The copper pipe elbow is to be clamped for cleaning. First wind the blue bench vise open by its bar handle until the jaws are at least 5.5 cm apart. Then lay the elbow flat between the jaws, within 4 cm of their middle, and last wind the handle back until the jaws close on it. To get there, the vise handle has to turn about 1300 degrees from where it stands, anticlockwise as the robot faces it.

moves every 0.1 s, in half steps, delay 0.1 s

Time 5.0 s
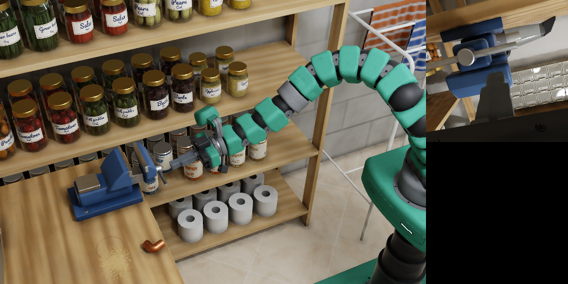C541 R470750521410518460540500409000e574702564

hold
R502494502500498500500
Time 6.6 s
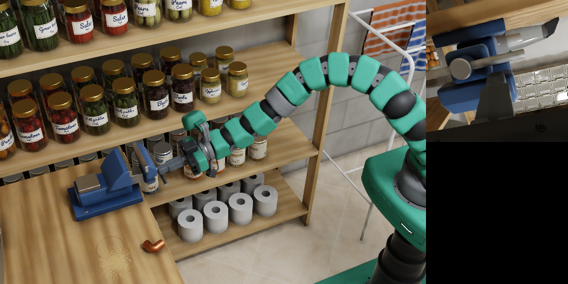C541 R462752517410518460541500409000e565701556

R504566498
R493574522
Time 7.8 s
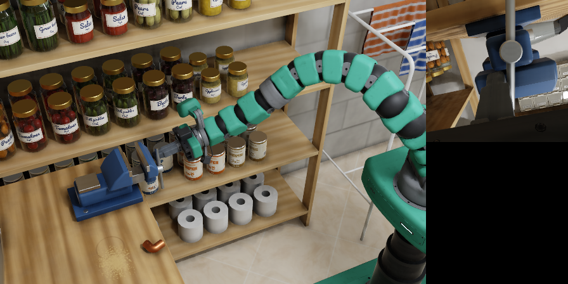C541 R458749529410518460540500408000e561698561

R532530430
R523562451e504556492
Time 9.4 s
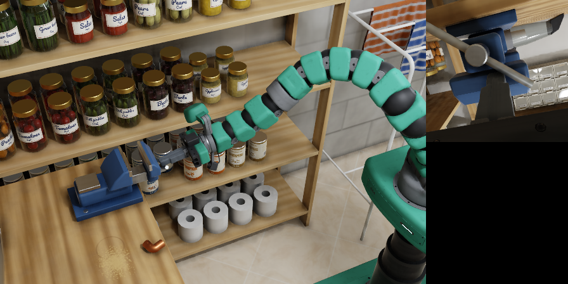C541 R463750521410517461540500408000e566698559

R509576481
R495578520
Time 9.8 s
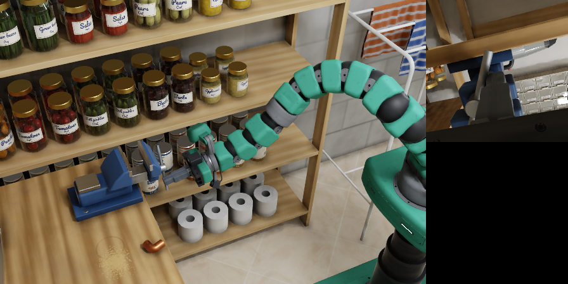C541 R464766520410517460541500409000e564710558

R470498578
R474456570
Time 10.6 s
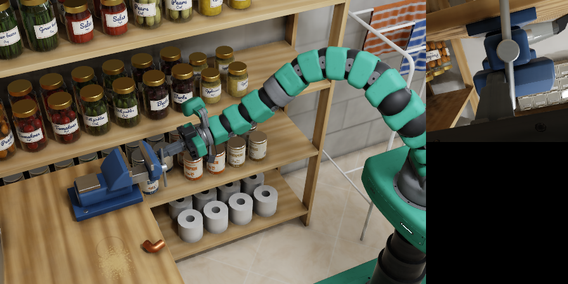C541 R461749529410518460540500408000e564697563

R532536430
R521564455e500560492
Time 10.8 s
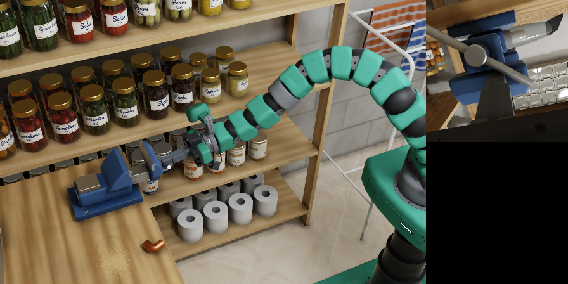C541 R465751522410518461540500408000e567697561

R509576485
R493578524
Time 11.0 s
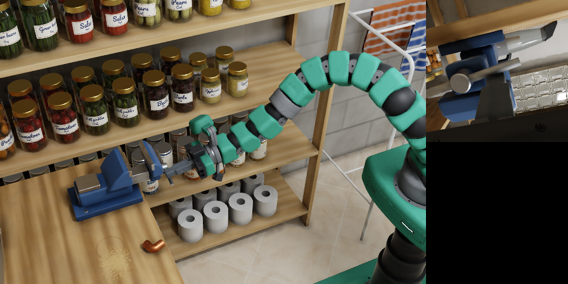C541 R466758518410517460540500409000e567703559

R483568551
R474528572
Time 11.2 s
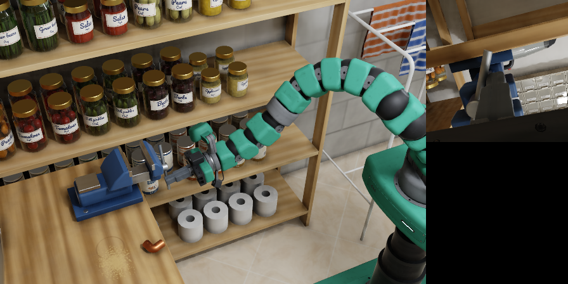C541 R465766521410517460541500409000e564710560

R470494578
R474452570
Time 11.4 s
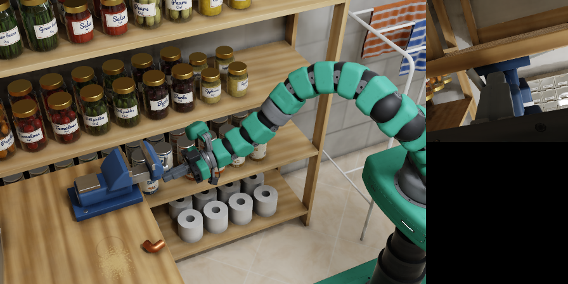C541 R462769529410518459541500409000e561712562

R485430547
R499416512
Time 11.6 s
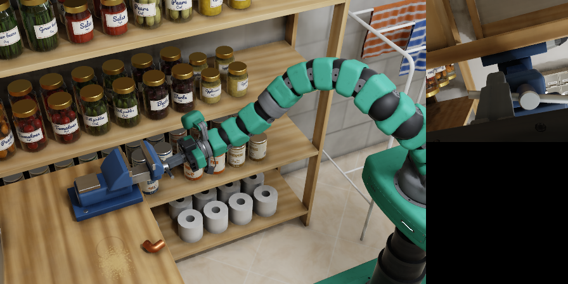C541 R459763535410518459541500409000e560709565

R511416481
R520434459
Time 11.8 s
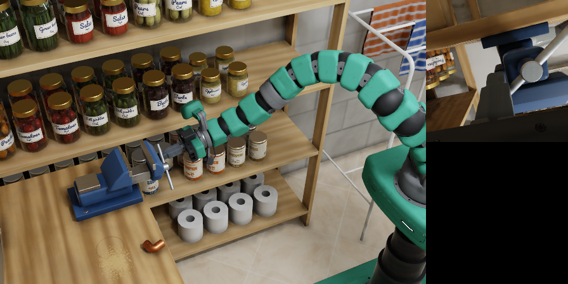C541 R460754536410518460541500409000e561702566

R523460449
R519476455
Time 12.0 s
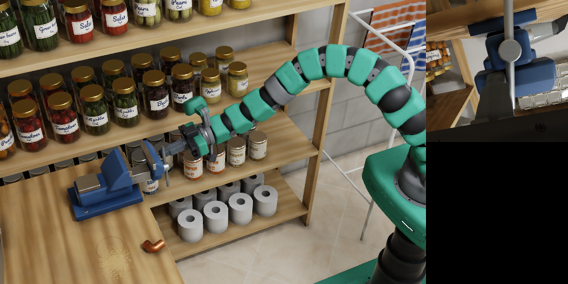C541 R462749531410518460540500408000e565697564

R514492467
hold
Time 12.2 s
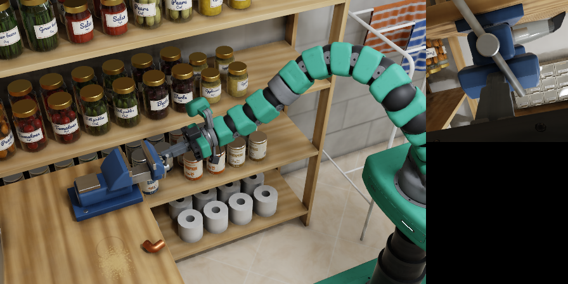C541 R464747527410518461540500408000e567695563

hold
R502496498
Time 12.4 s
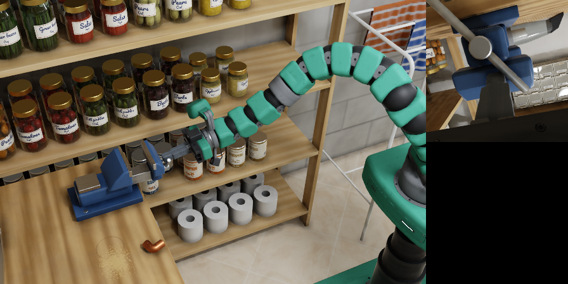C541 R464748526410518460540500408000e567696562

hold
R504496500
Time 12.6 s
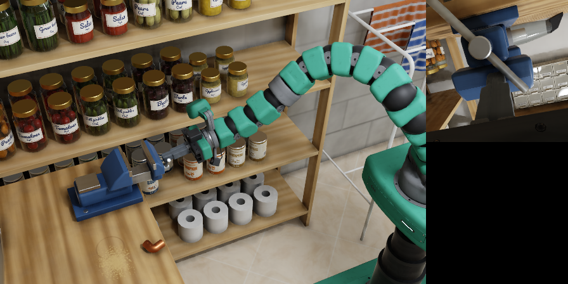C541 R464748526410518460540500409000e567696562

R519494509502500498500
R535492514504500494514
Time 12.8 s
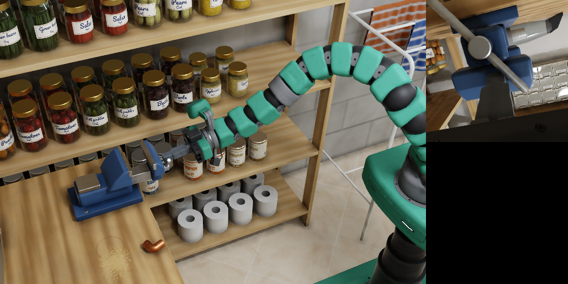C541 R465748526410518460541500409000e567696562

R552492501507498484510
R565498474510496473524
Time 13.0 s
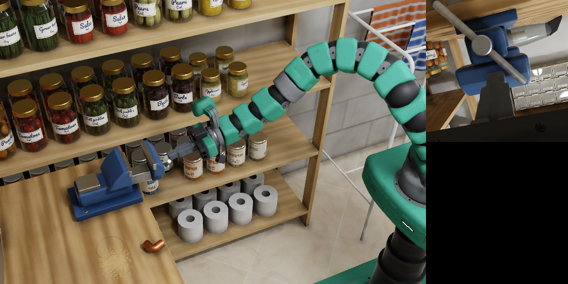C541 R469747527411522461540500408012e571694565

R565504446514496467500
R554508429516494467528
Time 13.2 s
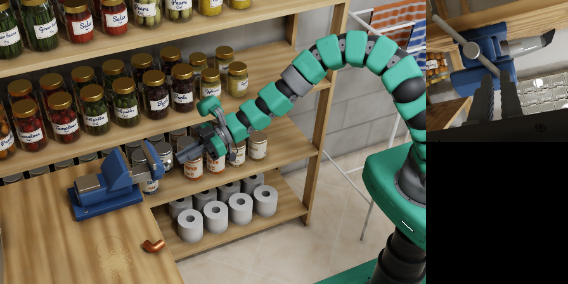C541 R477747524414533461541500409021e576689565

R547512419516494467500e510452437
R545510419516494469512e508466439
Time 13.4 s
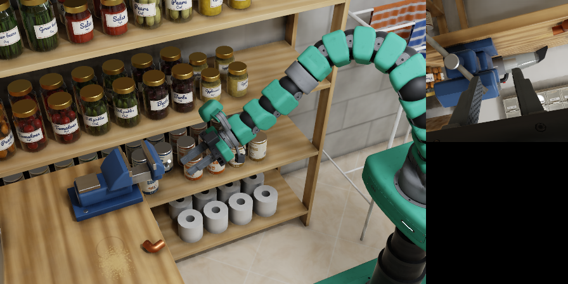C541 R482749516419545462543500410038e578683561

R534510424514494471500e506492458
R520506433511492475500e494502464
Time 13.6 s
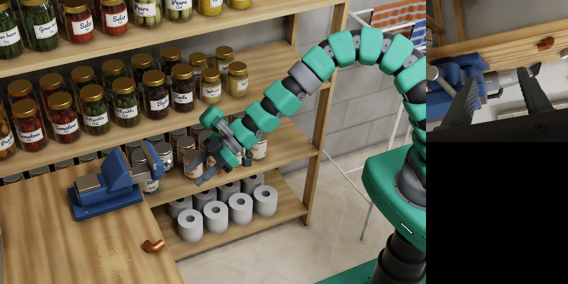C541 R486750507425555463545500411050e579679554

R509506441511496479507e487498455
R498508438511494479500e474494439
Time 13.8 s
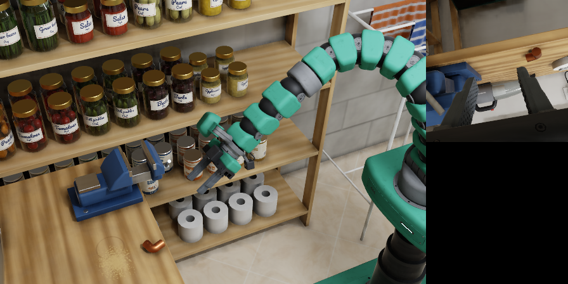C541 R488751501431563463547500412057e579679551

R486508439515494479500e463492422
R478508439515494477503
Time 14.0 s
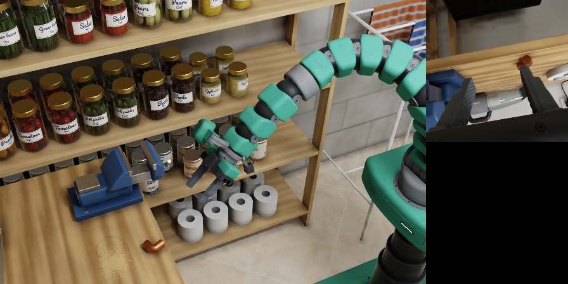C541 R487753494438569464549499413057e576679545

R471506442515492479500
R463506446515492481500
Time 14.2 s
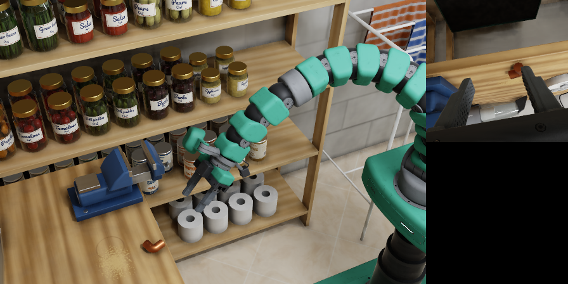C541 R485754487445576465552499415060e572680536

R459502448515492483500e441484381
R457498456515492487500e442480395
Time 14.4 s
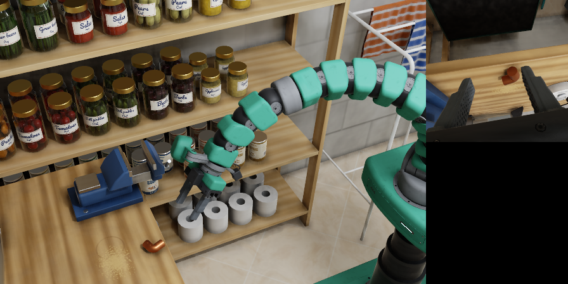C541 R481755482453581466556498417060e568682525

R458506464515492487500e442504403
R464502462513490487504e451522413
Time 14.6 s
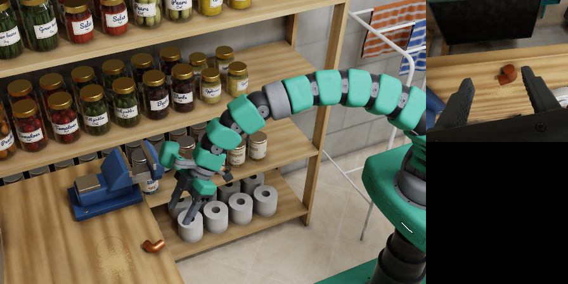C541 R477756477459586469559499419060e561680514

R464498468509490489500e450526433
R462500468510488491500e453536443
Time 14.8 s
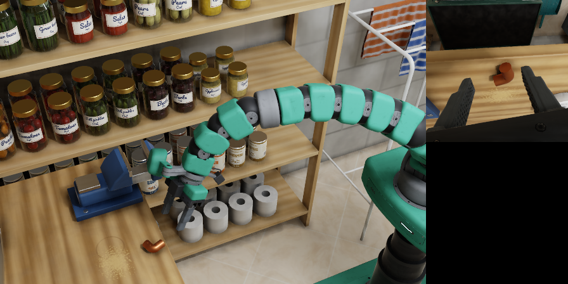C541 R473756474464589471562499421060e556682504

R464500472510488493497e451544451
R468500472508488494500e454552463
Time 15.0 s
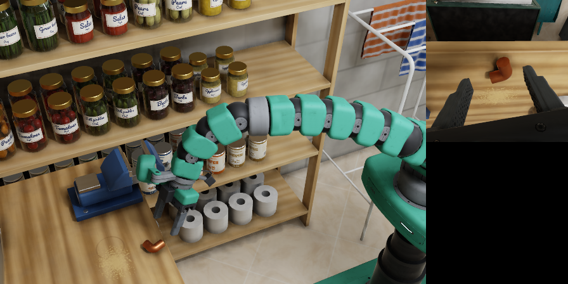C541 R469756470469591473565500424064e550686498

R471502476504488496500e457554478
R481498483500492500500
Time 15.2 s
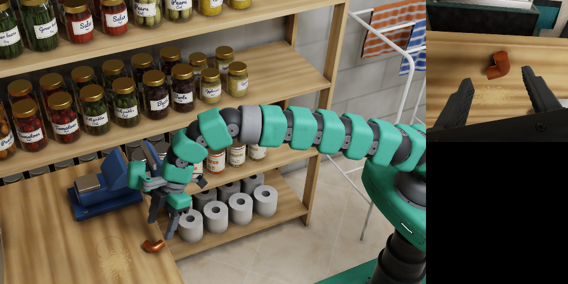C541 R465757467473593474569500427061e544692493

hold
hold
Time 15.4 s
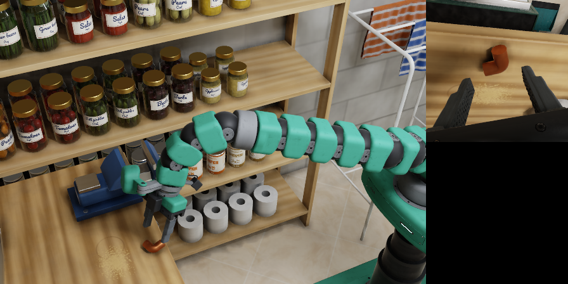C541 R464757465474593474571500429061e541697492

R500498500500500500500
hold
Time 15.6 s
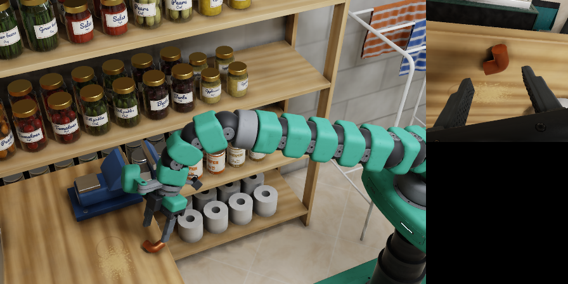C541 R464757466473593473571500429061e541697492

hold
R502494502
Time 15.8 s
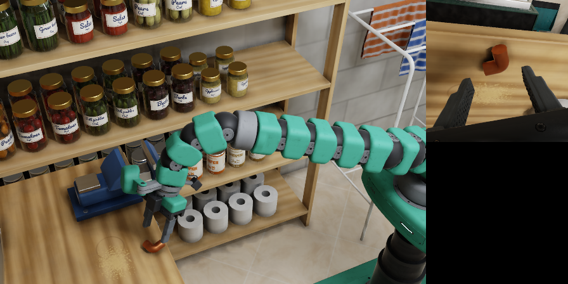C541 R463757465474593474571500429061e541697492

hold
hold
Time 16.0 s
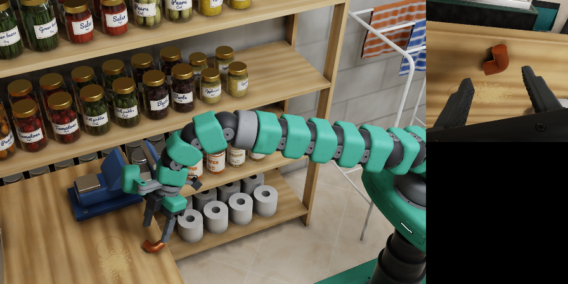C541 R464757466474593473571500429061e541697492

R500498500
R498506498
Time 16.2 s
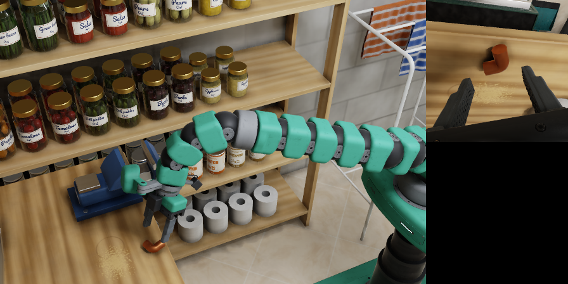C541 R463757466473593473571500429061e541697492

R496518494
R494530492
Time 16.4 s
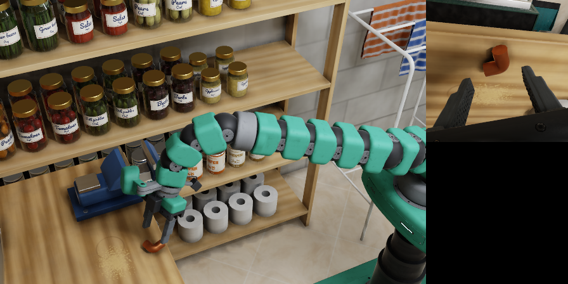C541 R463759465474593474571500429061e540698492

R491534490
R491530490
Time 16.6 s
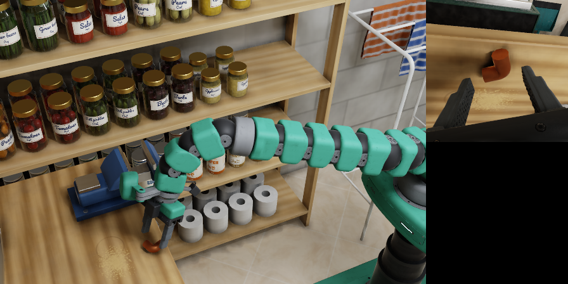C541 R462763464474593474571500429061e539701491

R493524490
R496516494
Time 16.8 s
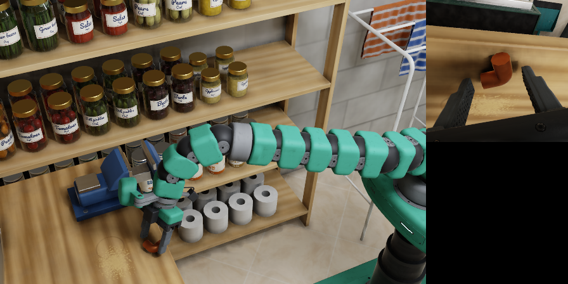C541 R461767463474593474571500429061e538704490

R498508496
R498502500
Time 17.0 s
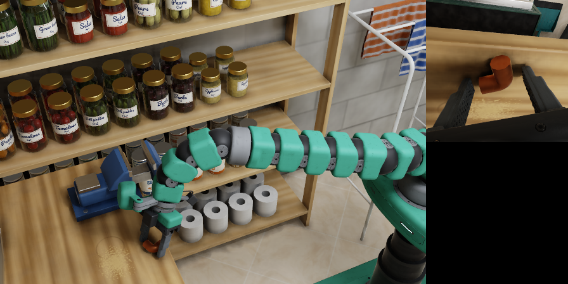C541 R460769462474593474571500429061e538707489

hold
hold
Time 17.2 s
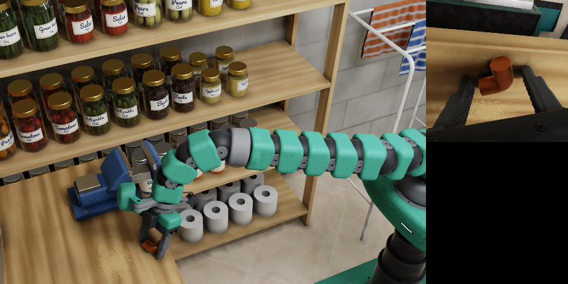C541 R460769462474593474571500429061e537708489

R502494500500500500472
hold
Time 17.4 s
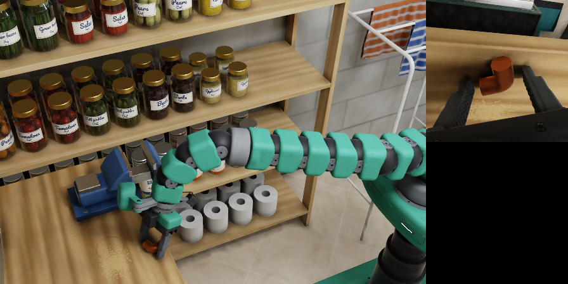C541 R460769462474593474571500429061e537708489

hold
hold
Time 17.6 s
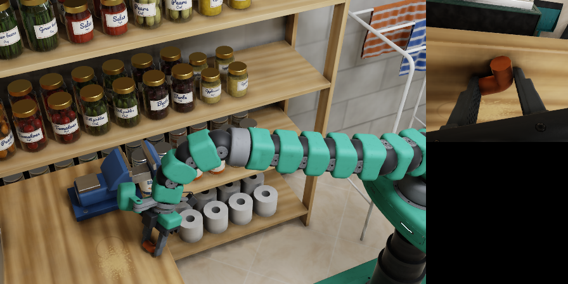C541 R460769462474593474571500429040e537708489

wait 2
R502480502500500500490
R504462508500502502500
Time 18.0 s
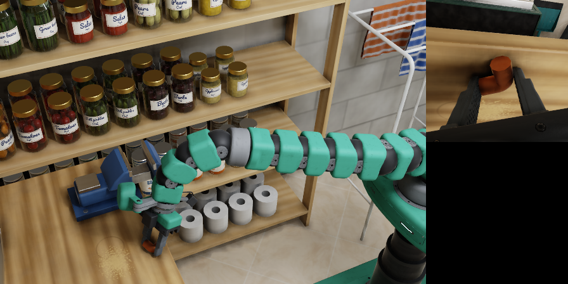C541 R460769462474593474571500429040e537708489

R503438522500506504500
R498422538498512506500
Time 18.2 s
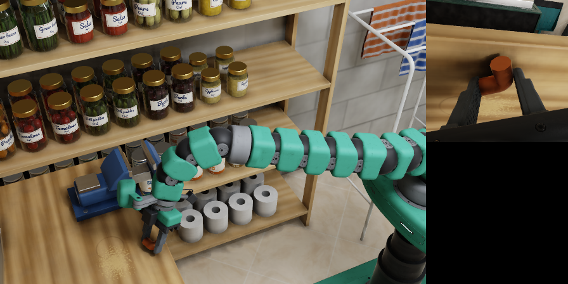C541 R460766463473593474570500429040e538705490

R493420558498514506500
R490426573500514506500
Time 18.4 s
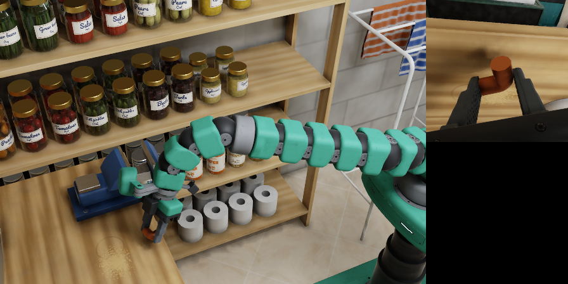C541 R460758467470592474567501426040e540699492

R483438581500516506500
R481442583500516508500e500488536
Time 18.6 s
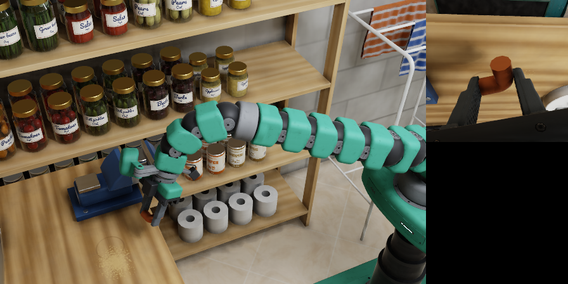C541 R459750475466591476563503422040e541694496

R477446587500516508500
R473452590500516508500
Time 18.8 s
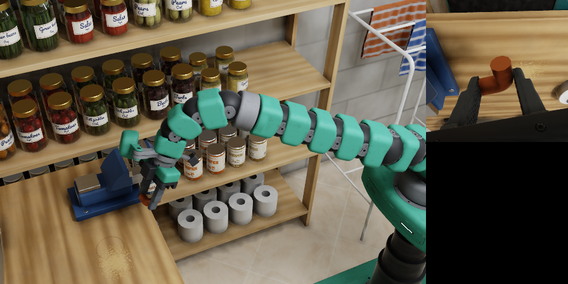C541 R457744484462590478558504419040e541692500

R469466592498514508500
R467470592498514508500
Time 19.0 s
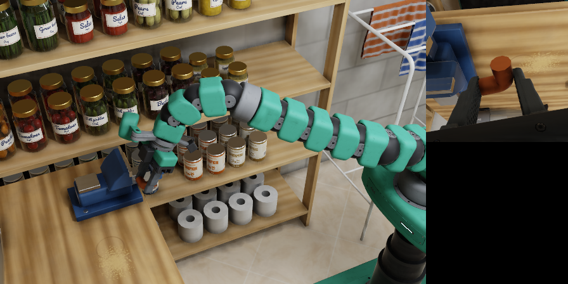C541 R454739494459589480553506415040e540693505

R467476590498514508500
R467478582498514508500
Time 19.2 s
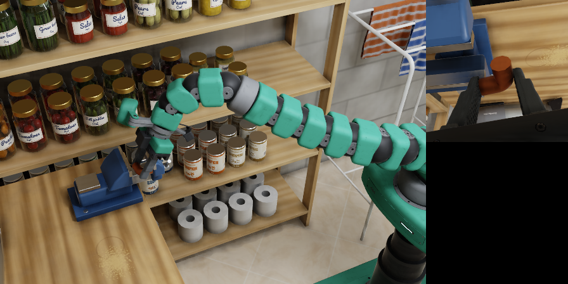C541 R450736504455588482548507413040e538694512

R476484562498510506500
R486490539500506504500
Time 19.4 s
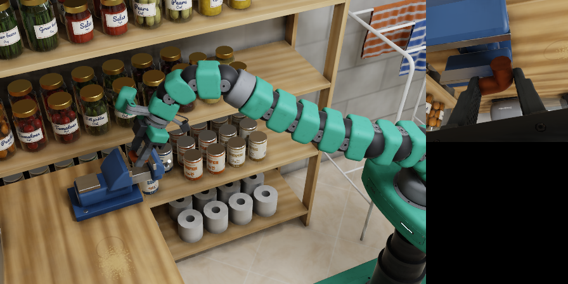C541 R447734513452586485543508410040e536695519

R495494516
hold
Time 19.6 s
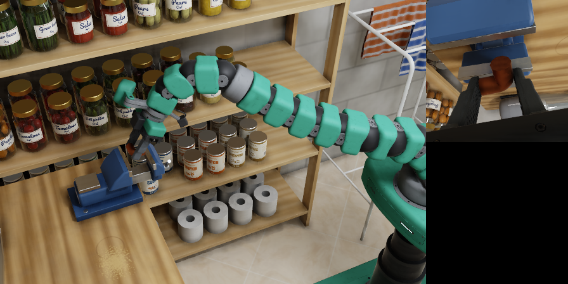C541 R445733517450586486541509409040e535695523

hold
hold
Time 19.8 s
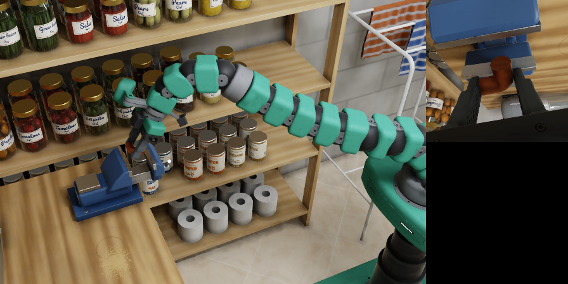C541 R445733518450586486541509409040e535695524

hold
hold
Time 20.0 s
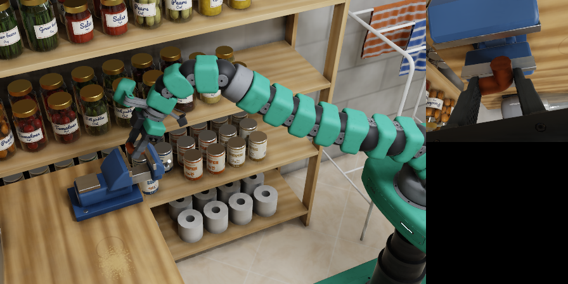C541 R445733518450586486541509409040e535695524

hold
R502496500
hold
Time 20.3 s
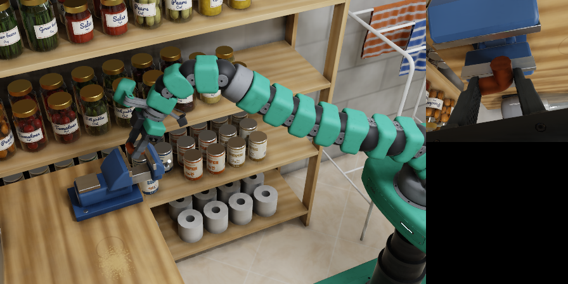C541 R445733518450586486541509409040e535695524

hold
hold
R502506502e508486496
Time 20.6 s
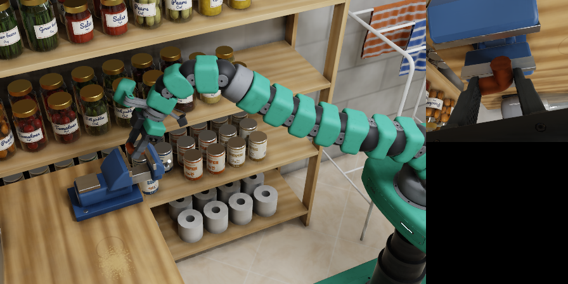C541 R445733517450586486541509409040e535695524

R504518502e512472493
R504530502502500498500e508476500
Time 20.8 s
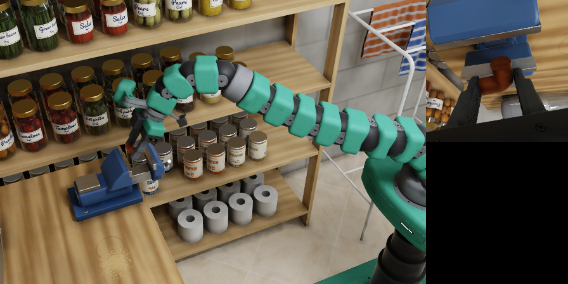C541 R445735518450586486541509409040e535694523

R504538502502500496500e500494502
R502548504502500494500e494514502
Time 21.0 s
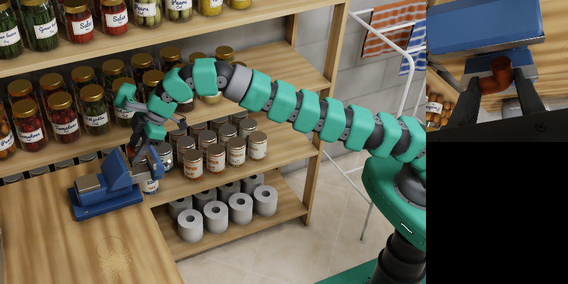C541 R445738518451586486541509409040e536692523

R500544506502502496500
R498534504502502496500
